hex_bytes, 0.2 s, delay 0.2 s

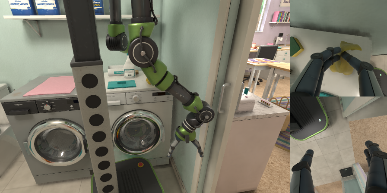R 180 551 564, 8 100 0, 100 -8 -2, 126, tips 0 -75 146, 12 74 147, -12 74 147. L 76 304 1266, 52 81 28, 27 16 -95, 0, tips 0 14 145, 12 -2 146, -12 -1 146. Base. Camera 1282, -1 41 91, 100 2 0

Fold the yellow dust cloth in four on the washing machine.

80080080080080080000080080080080080080080080080086F7EB78D80C8AA79BFFF800800800800800800800800800800800800
